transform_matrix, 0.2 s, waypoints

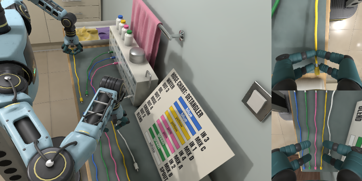R 362 -261 907, 0 0 -100, 100 0 0, 24, tips 19 -20 109, 19 20 109, -19 20 109, -19 -20 109. L 301 396 816, -1 -2 -100, -100 7 0, 0, tips 19 5 110, 19 -9 110, -19 -12 109, -19 13 109. Base. Camera 224 -723 1590, 31 65 -69, 93 -34 10
right matrix: 0.001 1.000 0.001 0.362 1.000 -0.001 -0.002 -0.261 -0.002 0.001 -1.000 0.907; gripper: 0.024; thumb: 0.019 -0.020 0.109; index: 0.019 0.020 0.109; middle: -0.019 0.020 0.109; ring: -0.019 -0.020 0.109
left matrix: -0.065 -0.998 -0.006 0.301 -0.998 0.065 -0.020 0.396 0.021 0.004 -1.000 0.816; gripper: 0.000; thumb: 0.019 0.005 0.110; index: 0.019 -0.009 0.110; middle: -0.019 -0.012 0.109; ring: -0.019 0.013 0.109
base: 0.000 0.000 0.000

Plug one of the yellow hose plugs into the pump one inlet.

right matrix: 0.001 1.000 0.001 0.363 1.000 -0.001 -0.001 -0.261 -0.001 0.001 -1.000 0.907; index: 0.019 0.021 0.109; middle: -0.019 0.021 0.109; ring: -0.019 -0.021 0.109
left matrix: -0.143 -0.990 -0.009 0.309 -0.990 0.143 -0.011 0.398 0.013 0.007 -1.000 0.821; thumb: 0.019 0.001 0.107; index: 0.019 -0.004 0.106; middle: -0.019 -0.008 0.107; ring: -0.019 0.009 0.106
